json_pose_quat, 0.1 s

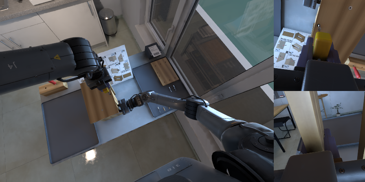R 390 90 191, 3 100 -1, 100 -3 0, 20. L 462 40 429, 0 0 -100, -7 100 0, 26. Base. Camera 209 -21 964, 30 -13 -94, -40 -92 0
{"right": {"position": [0.390, 0.090, 0.191], "rotation": [0.492, -0.508, -0.494, -0.505], "gripper": 0.020}, "left": {"position": [0.462, 0.040, 0.429], "rotation": [0.001, 0.036, -0.999, -0.002], "gripper": 0.026}, "base": [0.000, 0.000, 0.000]}

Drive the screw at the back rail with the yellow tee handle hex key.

{"right": {"position": [0.389, 0.090, 0.191], "rotation": [0.497, -0.505, -0.495, -0.502], "gripper": 0.000}, "left": {"position": [0.460, 0.040, 0.423], "rotation": [0.001, -0.189, -0.982, -0.002], "gripper": 0.000}}
